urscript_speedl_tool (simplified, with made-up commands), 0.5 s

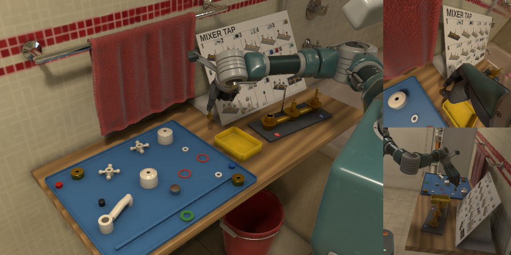R 61 576 940, -30 95 11, 34 0 94, 0, tips 15 36 124, 16 54 126, 7 45 63, -10 43 56, -22 42 51. Base. Camera 698, 0 57 82, 100 -1 0

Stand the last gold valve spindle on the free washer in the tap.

speedl(in_tool([-0.109, 0.068, -0.054, 0.12, 0.00, -0.37]), a=5)
rq_move(255)
set_thumb([0.000, 0.000, 0.000])
set_index([0.000, 0.000, 0.000])
set_middle([0.000, 0.000, 0.000])
set_ring([0.000, 0.000, 0.000])
set_little([0.000, 0.000, 0.000])
set_base([0.000, 0.000, 0.000])
